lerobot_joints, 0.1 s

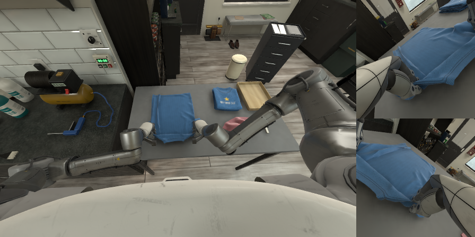R joints 66 49 -126 130 -6 -70 128, 428 -122 27, -1 7 -100, 99 17 0, 0, tips 17 42 136, 24 56 136, 6 55 137, -12 52 132. L joints 20 47 -72 131 -3 -75 77, 428 129 27, -1 -6 -100, -98 18 0, 0, tips 17 -44 135, 24 -56 136, 8 -55 136, -11 -52 132. Torso joints 816. Base. Camera 124 -3 681, 54 -3 -84, -5 -100 0
{"right_j1.pos": 66.4, "right_j2.pos": 48.8, "right_j3.pos": -125.8, "right_j4.pos": 130.2, "right_j5.pos": -6.4, "right_j6.pos": -70.4, "right_j7.pos": 127.5, "right_grip.pos": 0, "right_thumb_x.pos": 17.0, "right_thumb_y.pos": 42.2, "right_thumb_z.pos": 135.5, "right_index_x.pos": 23.8, "right_index_y.pos": 55.9, "right_index_z.pos": 136.2, "right_middle_x.pos": 6.1, "right_middle_y.pos": 54.9, "right_middle_z.pos": 137.0, "right_ring_x.pos": -11.5, "right_ring_y.pos": 51.7, "right_ring_z.pos": 131.7, "left_j1.pos": 19.7, "left_j2.pos": 47.3, "left_j3.pos": -71.9, "left_j4.pos": 130.8, "left_j5.pos": -3.4, "left_j6.pos": -74.9, "left_j7.pos": 77.5, "left_grip.pos": 0, "left_thumb_x.pos": 17.3, "left_thumb_y.pos": -43.5, "left_thumb_z.pos": 135.0, "left_index_x.pos": 24.1, "left_index_y.pos": -56.1, "left_index_z.pos": 136.3, "left_middle_x.pos": 7.7, "left_middle_y.pos": -54.7, "left_middle_z.pos": 136.2, "left_ring_x.pos": -11.1, "left_ring_y.pos": -51.8, "left_ring_z.pos": 131.6, "t1.pos": 816.4, "forward.pos": 0.0, "left.pos": 0.0, "turn_left.pos": 0.0}

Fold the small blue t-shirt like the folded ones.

{"right_j1.pos": 65.9, "right_j2.pos": 48.5, "right_j3.pos": -125.8, "right_j4.pos": 129.9, "right_j5.pos": -6.8, "right_j6.pos": -70.6, "right_j7.pos": 127.6, "right_grip.pos": 0, "right_thumb_x.pos": 20.0, "right_thumb_y.pos": 69.9, "right_thumb_z.pos": 124.4, "right_index_x.pos": 21.3, "right_index_y.pos": 40.4, "right_index_z.pos": 130.1, "right_middle_x.pos": 5.6, "right_middle_y.pos": 44.0, "right_middle_z.pos": 131.1, "right_ring_x.pos": -11.5, "right_ring_y.pos": 51.6, "right_ring_z.pos": 131.8, "left_j1.pos": 19.4, "left_j2.pos": 47.0, "left_j3.pos": -72.0, "left_j4.pos": 130.5, "left_j5.pos": -3.8, "left_j6.pos": -74.7, "left_j7.pos": 77.5, "left_grip.pos": 0, "left_thumb_x.pos": 20.3, "left_thumb_y.pos": -69.2, "left_thumb_z.pos": 124.0, "left_index_x.pos": 21.8, "left_index_y.pos": -39.7, "left_index_z.pos": 129.8, "left_middle_x.pos": 5.7, "left_middle_y.pos": -45.8, "left_middle_z.pos": 132.2, "left_ring_x.pos": -11.1, "left_ring_y.pos": -52.5, "left_ring_z.pos": 131.5, "t1.pos": 816.5, "forward.pos": 0.0, "left.pos": 0.0, "turn_left.pos": 0.0}
